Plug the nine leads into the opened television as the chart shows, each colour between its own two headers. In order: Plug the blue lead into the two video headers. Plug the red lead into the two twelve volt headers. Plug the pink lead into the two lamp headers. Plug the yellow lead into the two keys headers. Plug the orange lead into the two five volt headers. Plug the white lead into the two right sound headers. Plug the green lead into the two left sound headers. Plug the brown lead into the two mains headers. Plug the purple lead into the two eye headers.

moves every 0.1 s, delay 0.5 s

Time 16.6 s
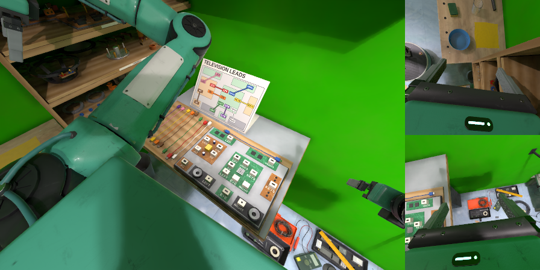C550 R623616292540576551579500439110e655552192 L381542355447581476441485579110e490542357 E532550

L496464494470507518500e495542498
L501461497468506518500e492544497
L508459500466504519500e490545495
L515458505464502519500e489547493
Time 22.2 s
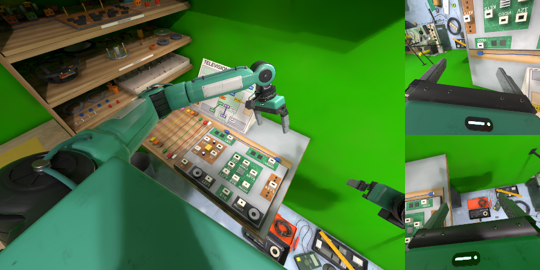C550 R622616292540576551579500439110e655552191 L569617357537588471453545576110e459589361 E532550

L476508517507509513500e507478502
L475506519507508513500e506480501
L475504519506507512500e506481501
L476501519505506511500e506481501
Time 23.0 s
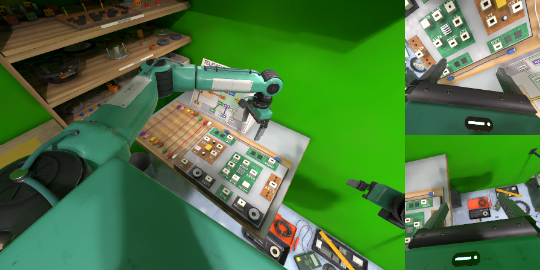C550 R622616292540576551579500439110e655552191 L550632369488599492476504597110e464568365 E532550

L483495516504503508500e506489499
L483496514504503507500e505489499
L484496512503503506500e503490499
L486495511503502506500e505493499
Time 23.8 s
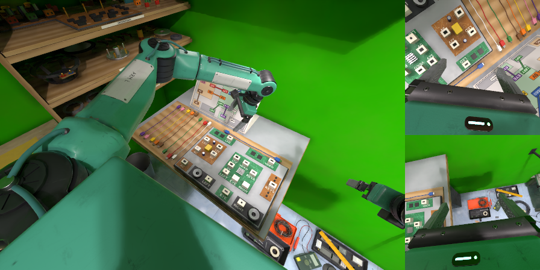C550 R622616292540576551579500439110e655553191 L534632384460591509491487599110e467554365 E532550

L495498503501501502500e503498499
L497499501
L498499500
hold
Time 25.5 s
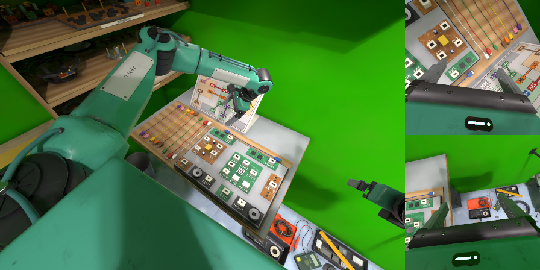C550 R622616292540576551579500439110e655552191 L527629390451586514496481598110e467549365 E532550

L514540509498522512500
L514540509498522512474e540528485
L515540508497522512500
L514538508498522511496
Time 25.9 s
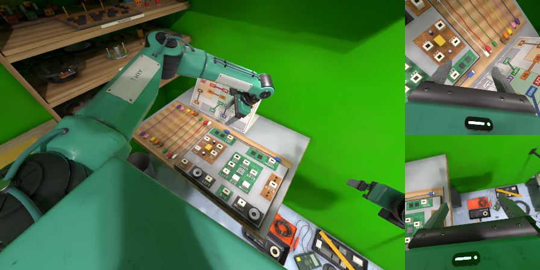C550 R623616292540576551579500439110e655552191 L529634392448583519508483598077e472551364 E532550

L509531505498517508500
L503519502499511505500e507525493
L499511501500506503500
L497507501500503501500
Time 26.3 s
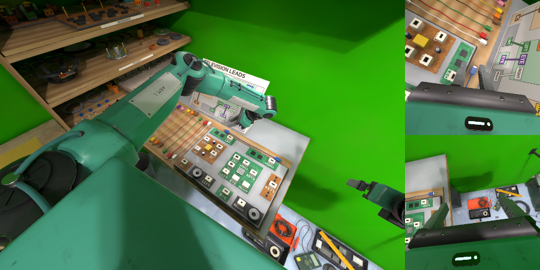C550 R622616291540576551579500439110e655552191 L535652395441574533540491591025e486563359 E532550

L499502500500502500500
hold
hold
hold
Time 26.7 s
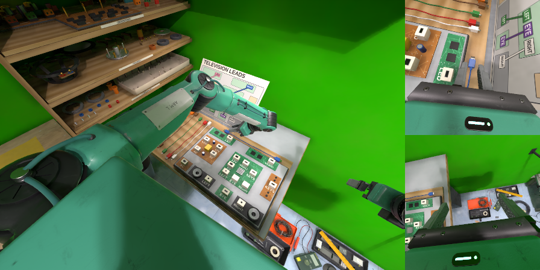C550 R622616292540576551579500439110e655552191 L539664397441568543560500580023e495574354 E532550

hold
L496500501
L495500503
L494500503
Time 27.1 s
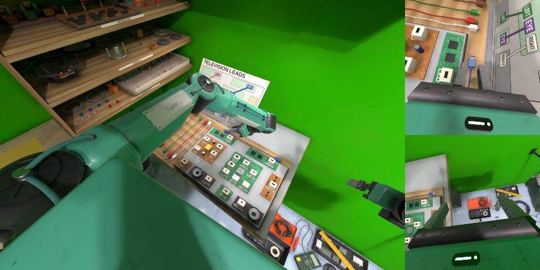C550 R622616292540576551579500439110e655552191 L539665398442568545561500579023e495576354 E532550

L494500503
L495501503500499500500
L495501503
L495500503
L494499504
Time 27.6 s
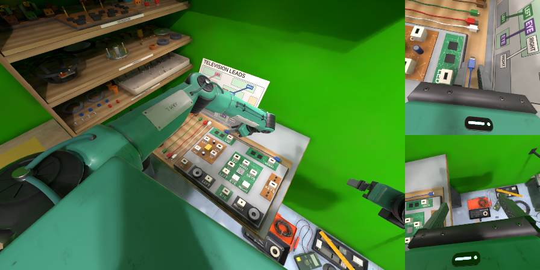C550 R622616292540576551579500439110e655552191 L538665398442568545561500579023e494576354 E532550

L494500503
L495500503
L496502501
L498504500
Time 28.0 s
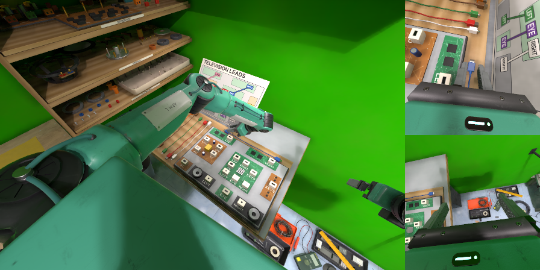C550 R622616292540576551579500439110e655552191 L537666400442568544561500580023e493576355 E532550

L499505500
L499505500
L498505499
L498505499
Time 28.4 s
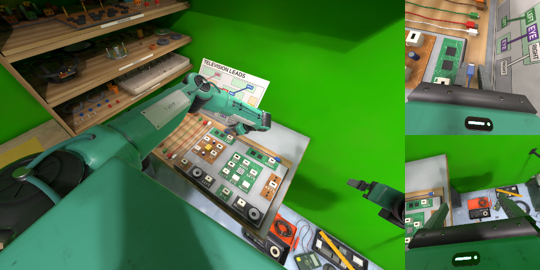C550 R622616292540576551579500439110e655552191 L535666401442568544561500580023e492576355 E532550

L498505499
L499505499
L499504499
L499505499
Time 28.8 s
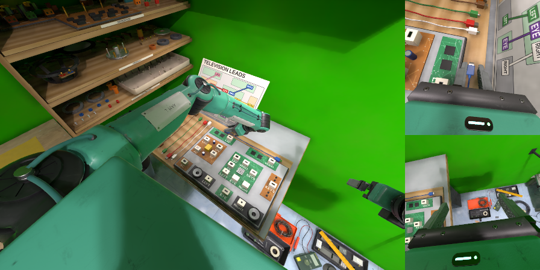C550 R622616292540576551579500439110e655552191 L535668402441568544560500580023e492578355 E532550

L499505499
L498504499
L498503500
L499499500
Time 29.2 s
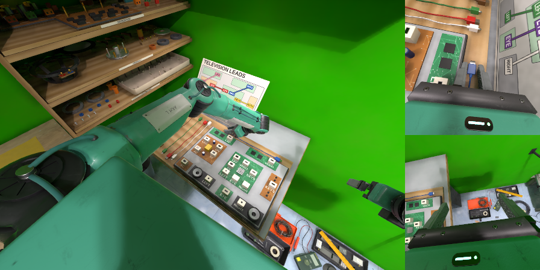C550 R622616292540576551579500439110e655552191 L534671401441568544561500580023e493580354 E532550

L499499499
hold
hold
hold
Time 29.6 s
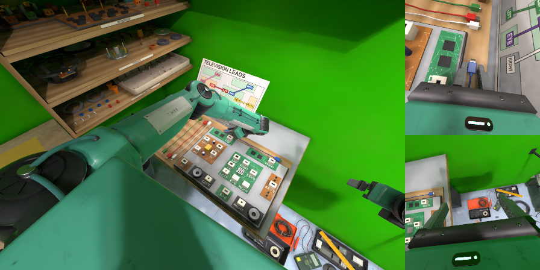C550 R622616292540576551579500439110e655552191 L535673401441568544561500580023e493581353 E532550

hold
L498499500500500500477
hold
hold
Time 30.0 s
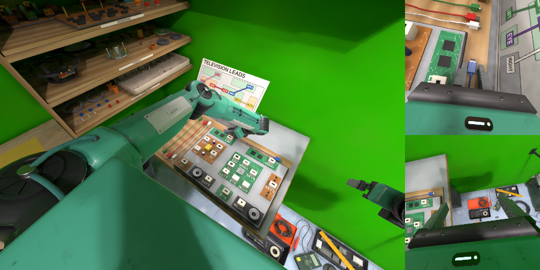C550 R622616292540577551579500439110e655552191 L535672401441568544561500580023e493581353 E532550

hold
hold
hold
L498493499501499499500
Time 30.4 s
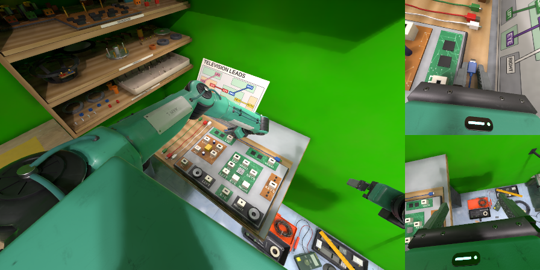C550 R622616292540576551579500439110e655552191 L535672401441568544561500580017e493581353 E532550

L498487499
L499480499500496498500
L500475497500492495500
L504471491501485490500
L509469484502479487500
L513471478502475485500e497485504
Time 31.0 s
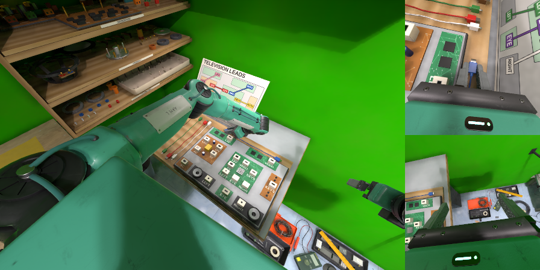C550 R622616292540576551579500439110e655552191 L534672401442568544560500580017e493581354 E532550

L517474474502473484500
L519476472501473483500
L521476471501474483500
L526475467502474484500
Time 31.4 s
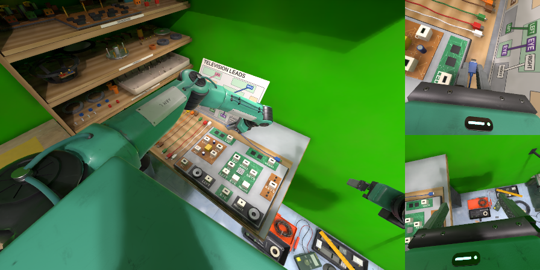C550 R622616292540576551579500439110e655552191 L536660399443574536546492589017e489574357 E532550

L531476462502473484500e501493500
L534478458501475484500e504494499
L536478456501476484500e505496499
L537479456501477485500e506498498
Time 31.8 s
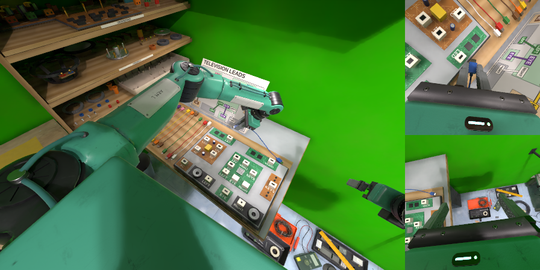C550 R622616292540576551579500439110e655552191 L544649388452586517505483598017e485569359 E532550

L536480457501477486500e508499497
L537478457501478486500e513498495
L536478458502479486500e514498494
L528478466502483489500e512494495
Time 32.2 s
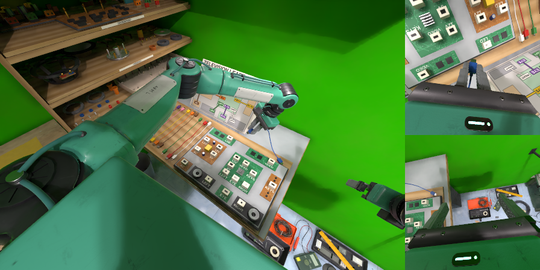C550 R622617292540576551579500439110e655553191 L559640371469595505464484592017e484566360 E532550

R497500500500500500496 L519478476501487492500
R492499507 L511474486500492495500
R484499515500500500487 L505471493500496497500
R474501525 L500472498
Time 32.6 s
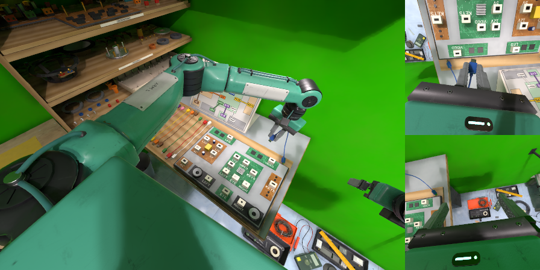C550 R622615292540576551579500439110e655553191 L575630353489599500433493574017e488564359 E532550

R466502532500500500477 L498471499
R459502536 L494465497e499480500
R457500538500500499490 L490459494
R456499538e481498571 L488451492
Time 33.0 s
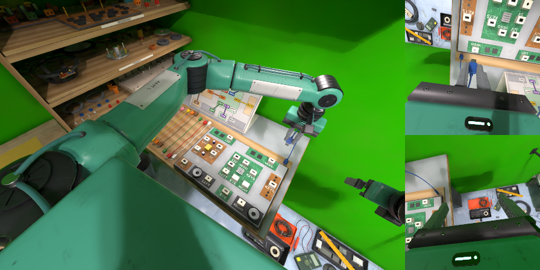C550 R621616293540576551579500439110e655552194 L583621344499600501422499562017e491560358 E532550

R457500539500500500489e477501565 L487446492
R458502540e474504560 L488443493
R458504540501500500492e470506557 L489443493
R462502536 L488445493
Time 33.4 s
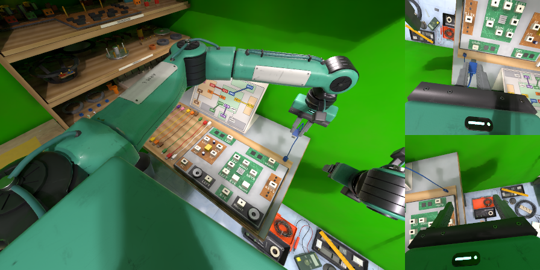C550 R606617307539577551579500439078e654552218 L582606342500600501421500561017e490553358 E532550

R466501530500500500497 L487449492
R475499521 L487462491e494480497
R484499512 L489476492500500500500e493481497
R491500506 L494488494e495488498
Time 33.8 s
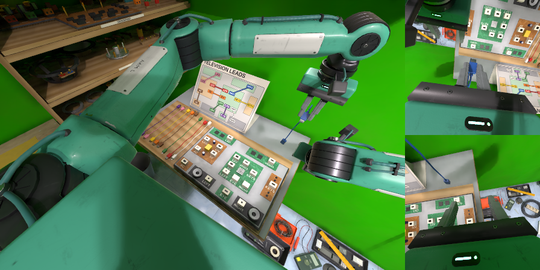C550 R588618325540577550579500438059e644552247 L578583339500600501421500561017e487541358 E532550

R495500503
hold
hold
hold
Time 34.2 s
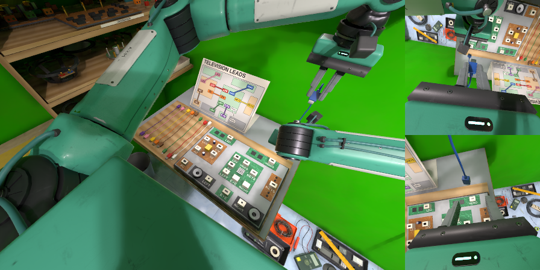C550 R576618336540576550578499438055e633554264 L573564336500600501421500561017e485531356 E532550

R499499499
hold
hold
hold
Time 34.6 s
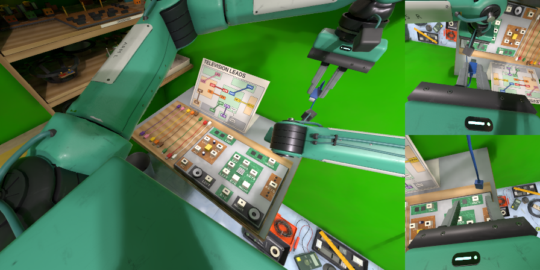C550 R574619338540576550579500438055e630554267 L572562336500600501421500561017e483527356 E532550

hold
hold
hold
hold
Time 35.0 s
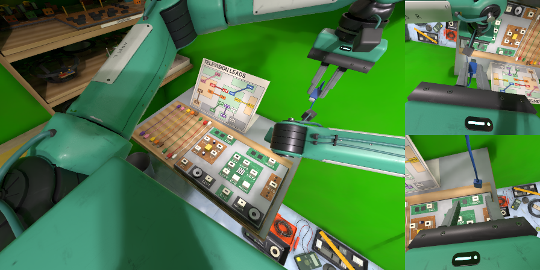C550 R574619338540576551579500438055e630554267 L572562336500600501421500561017e483527356 E532550

hold
hold
hold
hold
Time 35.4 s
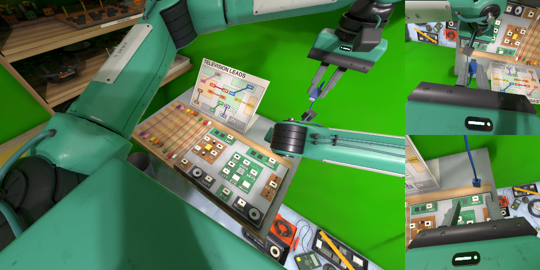C550 R574619338540576551579500438055e630554267 L572562336500600501421500561017e483527356 E532550

hold
hold
R502499502501506500503
R506500506501513500493
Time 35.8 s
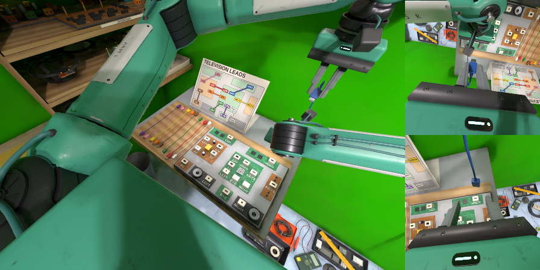C550 R574619338540576551579500438055e630554267 L572562336500600501421500561017e483527356 E532550

R511501510500519500500
R514501513500521500487
R515501512500515500500
R513500510500507500460
R508499504
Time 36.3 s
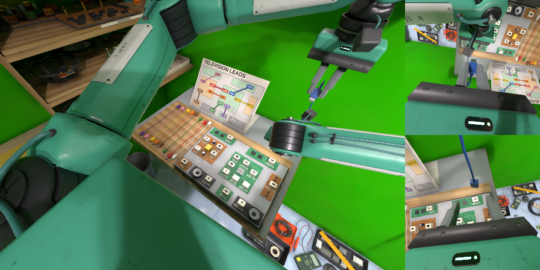C550 R575619339543576549575500433058e630555268 L572562336500600501421500561017e483527356 E532550

L499498498
R500499499
hold
hold
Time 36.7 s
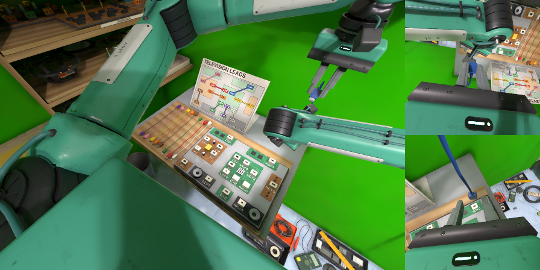C550 R581620344553576536556500417030e626557272 L572562336500600501421500561017e484527355 E532550

R499499499
hold
hold
hold
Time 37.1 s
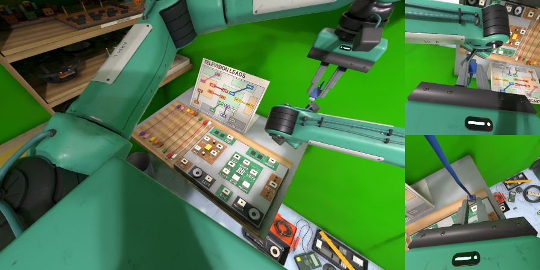C550 R582619345553576536556500417017e626557272 L572562336500600501421500561017e483527356 E532550

R499506499500498500500 L495508504501500499500
R499515500500495500500 L491519510
R499525500500491500500 L486533518502500498500
R497531501500489500500 L484543522503500497500
R497533501500488500500 L482549525504500497500e472527514
R498534500500489501500 L482550526504500497500e472526512
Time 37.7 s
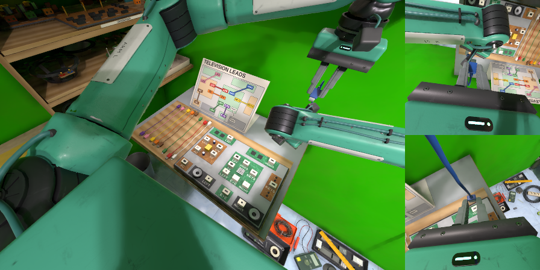C550 R582619345553576536556500417017e626557272 L572562336500600501421500561017e483527356 E532550

R499535500500490501500 L483550524504500497500e474527510
R499535500500492500500 L485549520504500497500e477527508
R499533500500494500500 L487547519504500497500e480526506
R499530499500496500500 L488543519503500497500e483523504
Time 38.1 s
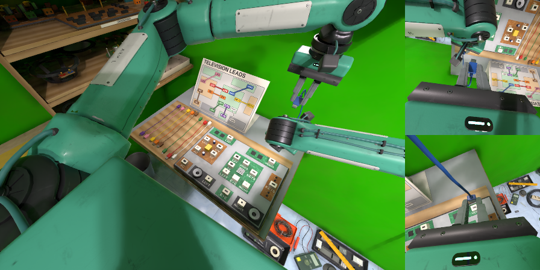C550 R582628346550576541563500423017e627562270 L568573342503600503421500561017e475535361 E532550

R499522499500497500500 L491531514502500498500
R499513499 L495518508502500499500
R500507499 L498508503
R500504498500499500500 L499505500
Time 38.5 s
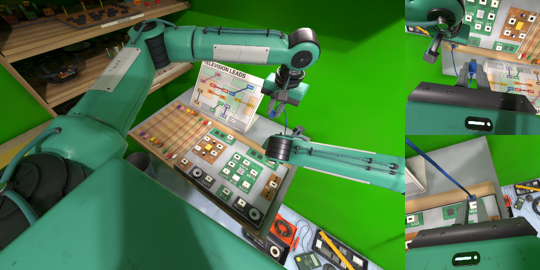C550 R581645346542577548575500434017e628570268 L560598354508599509421500561017e464546365 E532550

L499502499
R499500499
hold
hold
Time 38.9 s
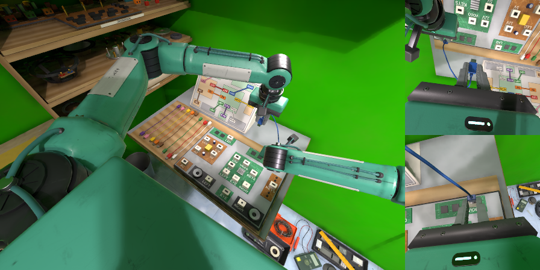C550 R581655346540577550578500438017e627575268 L556612360511599513421501561017e459553366 E532550

hold
hold
hold
R501499498 L501499498
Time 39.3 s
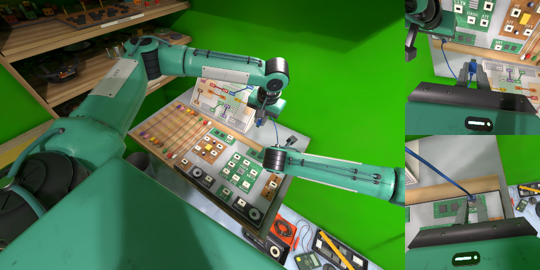C550 R581657347539577550579500439017e627576268 L556614361511599513421500561017e458554366 E532550

hold
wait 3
R498499499
R497500500
R498502500
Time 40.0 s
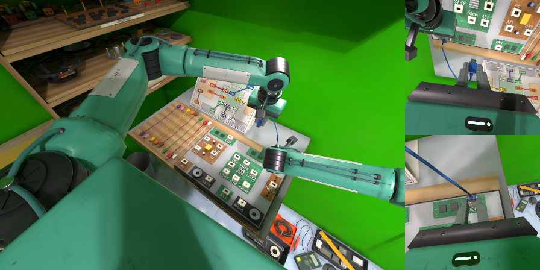C550 R581657346539577550579500439017e627576268 L556614360511599513421500561017e459554366 E532550

R499504499
R500505498
R500506498
R500506499e498501502
R500506499
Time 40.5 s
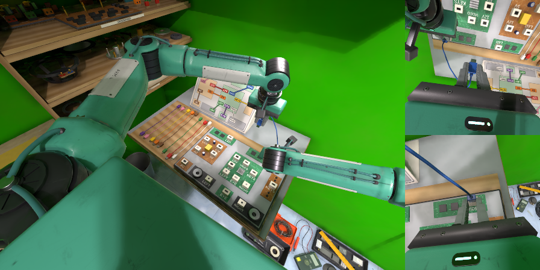C550 R581657346539577550579500439017e627576268 L556614360511599513421500561017e458554366 E532550

R500507499
R500509499
R500509499
R500499499500500500500
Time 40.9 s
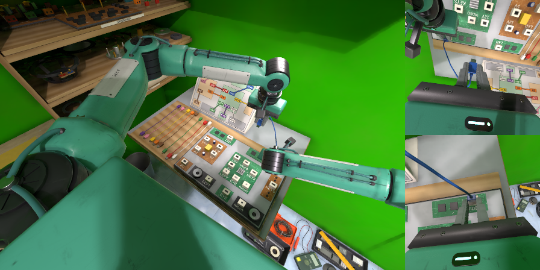C550 R581659346539577550579500439017e627578268 L556614360511599513421500561017e458554366 E532550

R500500499499500501500
hold
hold
hold
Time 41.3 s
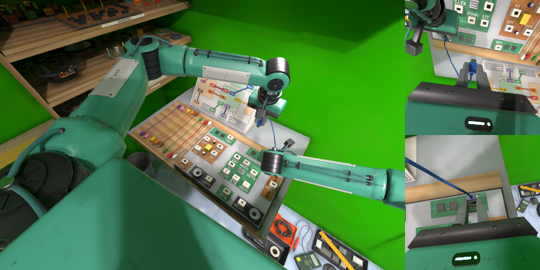C550 R581661347540576551579500438017e626578269 L556613361511599513421500561017e459554366 E532550

hold
R500501499
hold
hold
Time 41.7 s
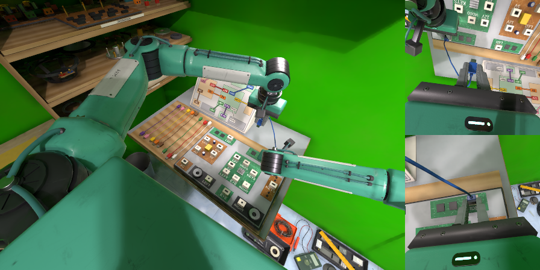C550 R581661347539577550579500438017e626578269 L556614360511599513421500561017e459554366 E532550

R500499499500500500500
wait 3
R500499499500500500514
R500499499500500500513
hold
hold
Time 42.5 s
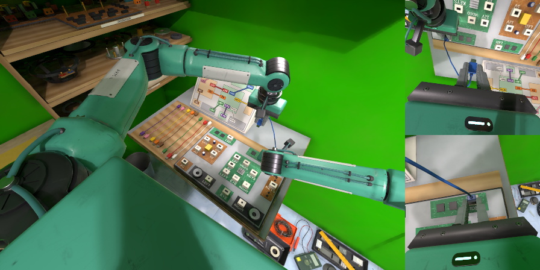C550 R581661347539577551579500438017e626578269 L556613360511599513421500561017e459554366 E532550

R498497497
R495491494
R494483491
R495474491
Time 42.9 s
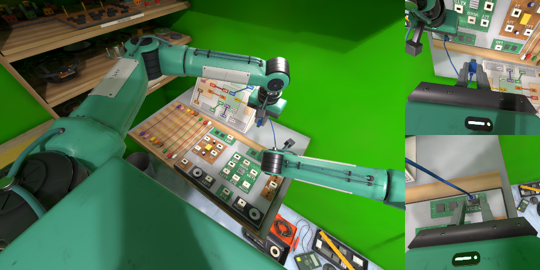C550 R581661347539577550579500438030e626578268 L556613360511599513421500561017e458554366 E532550

R497467491500500500503 L499502497501500499500
R501459486 L498508493504500497500
R504454477500500500507 L496517488508500494500
R507456466 L494527483513500491500
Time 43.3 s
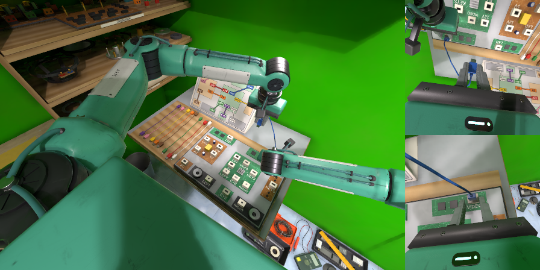C550 R579658345539577551579500438030e626577268 L556613360511599513421500561017e458554366 E532550

R509460458500500500507 L494532480515500488500
R510464454e522475472 L493535479516500487500
R510468455499500500506 L492535480515500488500
R510473459 L493535482514500489500e501528497
